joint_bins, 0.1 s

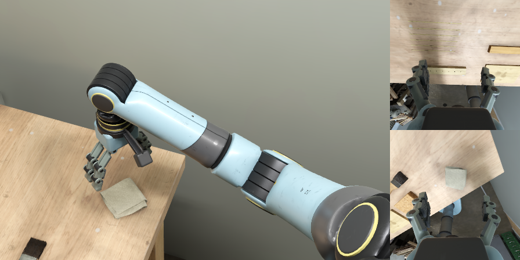R joints 25 38 87 37 -112 32, 465 -480 1017, 0 1 -100, -56 -83 -1, 104. L joints 52 0 60 0 -112 0, 614 241 1053, 0 0 -100, 0 -100 0, 104. Torso joints 582. Camera 171 81 1909, 16 -61 -78, -95 -30 4

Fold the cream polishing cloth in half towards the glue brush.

done
